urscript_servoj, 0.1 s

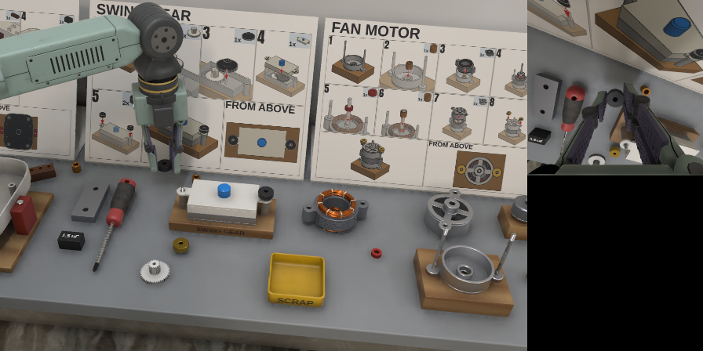R joints -7 104 91 71 77 93 -74, 765 -297 61, 0 0 -100, 18 -98 0, 24. Torso joints 578. Camera -65 -363 686, 78 -11 -62, -10 -99 5
servoj([-0.1303, 1.8082, 1.5965, 1.2469, 1.3362, 1.6252, -1.2993])
rq_move(205)
set_torso([0.578])

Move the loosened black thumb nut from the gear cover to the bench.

servoj([-0.1410, 1.7608, 1.6016, 1.2747, 1.3809, 1.5944, -0.9439])
rq_move(223)
